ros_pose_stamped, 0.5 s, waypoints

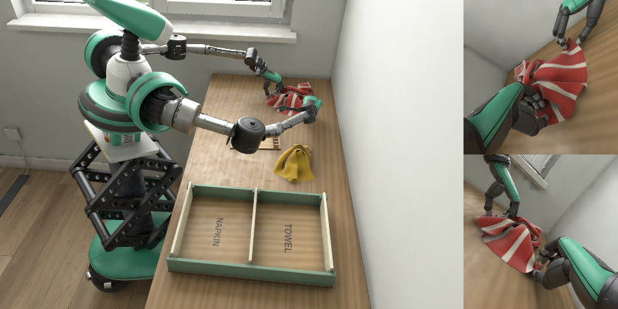R 722 -247 25, 37 30 -88, 68 55 48, 19, tips 15 32 124, 21 65 125, 4 66 125, -12 63 122, -28 65 109. L 695 -47 14, 1 0 -100, -88 48 -1, 19, tips 15 -33 122, 21 -65 124, 4 -69 124, -13 -67 122, -27 -70 109. Base. Camera -324 -1186 975, 43 62 -66, 82 -57 0
right_pose: {position: {x: 0.7222, y: -0.2471, z: 0.0245}, orientation: {x: 0.418, y: 0.874, z: 0.224, w: 0.106}}
right_gripper: {position: 0.0190}
right_thumb: {thumb_x: 0.0151, thumb_y: 0.0318, thumb_z: 0.1236}
right_index: {index_x: 0.0209, index_y: 0.0652, index_z: 0.1249}
right_middle: {middle_x: 0.0041, middle_y: 0.0663, middle_z: 0.1251}
right_ring: {ring_x: -0.0123, ring_y: 0.0632, ring_z: 0.1217}
right_little: {little_x: -0.0280, little_y: 0.0653, little_z: 0.1095}
left_pose: {position: {x: 0.6953, y: -0.0469, z: 0.0138}, orientation: {x: -0.512, y: 0.859, z: -0.003, w: 0.002}}
left_gripper: {position: 0.0187}
left_thumb: {thumb_x: 0.0155, thumb_y: -0.0332, thumb_z: 0.1223}
left_index: {index_x: 0.0207, index_y: -0.0650, index_z: 0.1240}
left_middle: {middle_x: 0.0042, middle_y: -0.0687, middle_z: 0.1239}
left_ring: {ring_x: -0.0126, ring_y: -0.0674, ring_z: 0.1215}
left_little: {little_x: -0.0275, little_y: -0.0700, little_z: 0.1091}
base: {forward: 0.0000, left: 0.0000, turn_left: 0.000}

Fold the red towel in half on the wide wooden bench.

right_pose: {position: {x: 0.7226, y: -0.2472, z: 0.0240}, orientation: {x: 0.419, y: 0.873, z: 0.225, w: 0.105}}
right_gripper: {position: 0.0012}
right_thumb: {thumb_x: 0.0156, thumb_y: 0.0387, thumb_z: 0.1223}
right_index: {index_x: 0.0209, index_y: 0.0595, index_z: 0.1243}
right_middle: {middle_x: 0.0042, middle_y: 0.0626, middle_z: 0.1243}
right_ring: {ring_x: -0.0123, ring_y: 0.0616, ring_z: 0.1217}
right_little: {little_x: -0.0279, little_y: 0.0637, little_z: 0.1094}
left_pose: {position: {x: 0.6951, y: -0.0461, z: 0.0107}, orientation: {x: -0.512, y: 0.859, z: -0.001, w: 0.001}}
left_gripper: {position: 0.0091}
left_thumb: {thumb_x: 0.0160, thumb_y: -0.0421, thumb_z: 0.1203}
left_index: {index_x: 0.0207, index_y: -0.0604, index_z: 0.1231}
left_middle: {middle_x: 0.0041, middle_y: -0.0661, middle_z: 0.1240}
left_ring: {ring_x: -0.0126, ring_y: -0.0643, ring_z: 0.1218}
left_little: {little_x: -0.0275, little_y: -0.0660, little_z: 0.1091}
base: {forward: 0.0000, left: 0.0002, turn_left: 0.001}
